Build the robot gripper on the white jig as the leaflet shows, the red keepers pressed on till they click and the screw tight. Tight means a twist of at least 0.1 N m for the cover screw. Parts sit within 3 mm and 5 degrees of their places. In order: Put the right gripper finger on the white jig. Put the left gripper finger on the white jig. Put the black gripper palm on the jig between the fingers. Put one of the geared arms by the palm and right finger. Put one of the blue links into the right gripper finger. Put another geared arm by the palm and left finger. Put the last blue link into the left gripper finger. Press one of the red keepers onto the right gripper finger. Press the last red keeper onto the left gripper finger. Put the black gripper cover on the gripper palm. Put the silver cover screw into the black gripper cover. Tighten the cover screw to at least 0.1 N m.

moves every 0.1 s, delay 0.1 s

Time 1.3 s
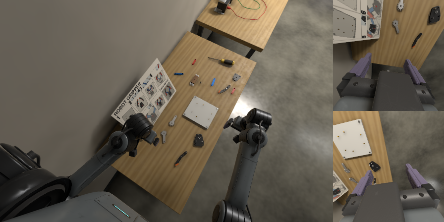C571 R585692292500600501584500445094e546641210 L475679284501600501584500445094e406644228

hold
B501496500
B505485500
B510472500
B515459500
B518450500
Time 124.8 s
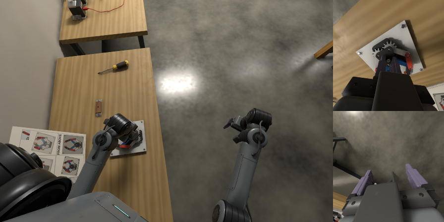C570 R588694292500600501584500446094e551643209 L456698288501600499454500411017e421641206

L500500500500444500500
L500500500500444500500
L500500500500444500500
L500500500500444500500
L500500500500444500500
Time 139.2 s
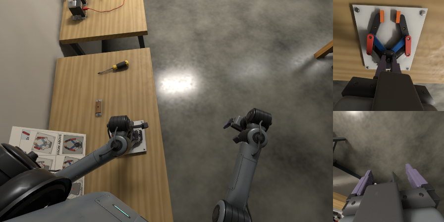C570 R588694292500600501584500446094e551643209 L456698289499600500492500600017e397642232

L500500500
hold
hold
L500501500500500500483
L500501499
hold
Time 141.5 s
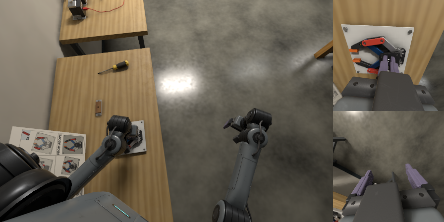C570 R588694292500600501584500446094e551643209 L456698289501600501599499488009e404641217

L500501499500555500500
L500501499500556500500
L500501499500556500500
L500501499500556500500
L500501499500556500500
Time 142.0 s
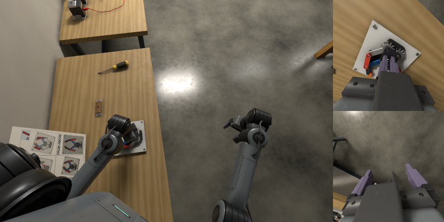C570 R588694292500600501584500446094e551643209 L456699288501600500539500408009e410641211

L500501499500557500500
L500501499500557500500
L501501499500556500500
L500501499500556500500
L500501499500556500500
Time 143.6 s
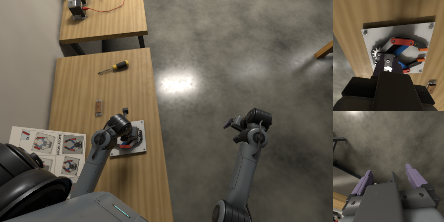C570 R587693292500600501585500447094e550643210 L454698288500600499401500513024e424640204

L500490500500480500500
L500484500500473500500e497498498
L500478500500469500540e496499499
L500474500500468500540
L499473500500468500540
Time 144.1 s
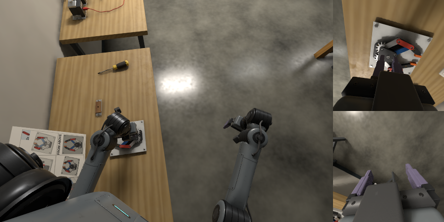C570 R588694292500600501584500446094e551643209 L456692288500600499403500475024e424640204

L500476500500472500540
L500481500500478500536
L500487500500485500500
L500492500499491500500
L500496500
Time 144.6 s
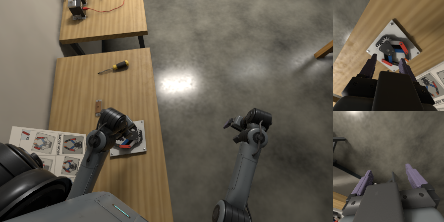C570 R587694292500600501585500447094e550643210 L454680287501600500426501433064e422640204

L500499500500499500500
hold
hold
hold
hold
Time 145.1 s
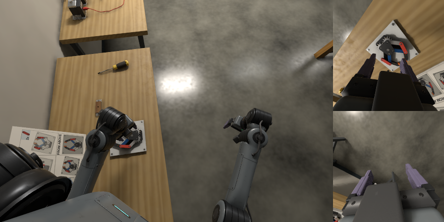C570 R587694292500600501585500447094e550643210 L454679287501600499428500430070e423640205

hold
hold
hold
hold
hold
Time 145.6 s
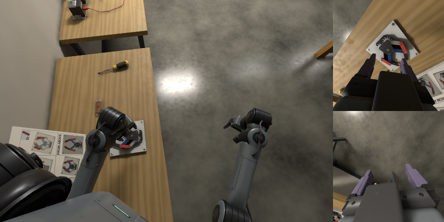C570 R587694292500600501585500447094e550643210 L454679287501600499428500430070e423640205

hold
hold
hold
hold
hold
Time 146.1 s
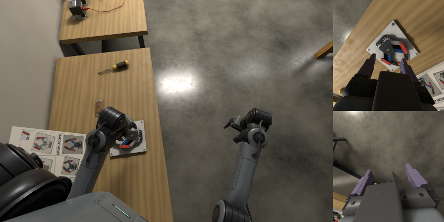C570 R587694292500600501585500447094e550643210 L454679287501600499428500430070e423640205

done
